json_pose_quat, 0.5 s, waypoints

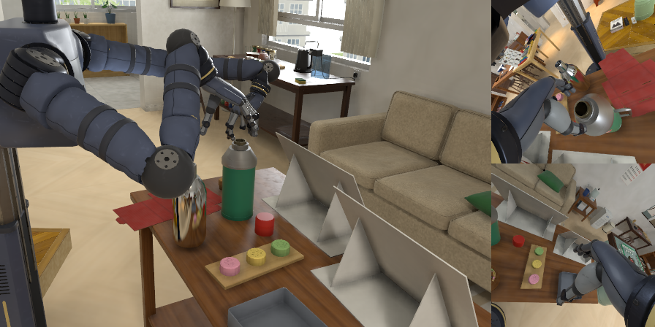R 468 -147 428, 0 0 -100, 100 0 0, 96, tips 15 -12 123, 21 106 124, 4 106 125, -13 107 122, -28 104 102. L 575 207 300, 0 0 -100, 82 57 0, 74, tips 15 -2 124, 24 -91 125, 6 -91 126, -10 -41 66, -21 -40 59. Camera 297 -1121 749, 20 90 -38, 98 -20 5
{"right": {"position": [0.468, -0.147, 0.428], "rotation": [0.000, 0.707, 0.707, -0.001], "gripper": 0.096, "thumb": [0.015, -0.012, 0.123], "index": [0.021, 0.106, 0.124], "middle": [0.004, 0.106, 0.125], "ring": [-0.013, 0.107, 0.122], "little": [-0.028, 0.104, 0.102]}, "left": {"position": [0.575, 0.207, 0.300], "rotation": [0.000, -0.465, -0.886, -0.001], "gripper": 0.074, "thumb": [0.015, -0.002, 0.124], "index": [0.024, -0.091, 0.125], "middle": [0.006, -0.091, 0.126], "ring": [-0.010, -0.041, 0.066], "little": [-0.021, -0.040, 0.059]}}

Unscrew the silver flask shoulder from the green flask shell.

{"right": {"position": [0.468, -0.148, 0.428], "rotation": [0.000, 0.706, 0.708, 0.000]}, "left": {"position": [0.575, 0.208, 0.278], "rotation": [-0.001, -0.463, -0.886, -0.001], "gripper": 0.072, "thumb": [0.015, -0.004, 0.124], "index": [0.024, -0.089, 0.125], "middle": [0.006, -0.089, 0.126], "ring": [-0.010, -0.041, 0.065]}}
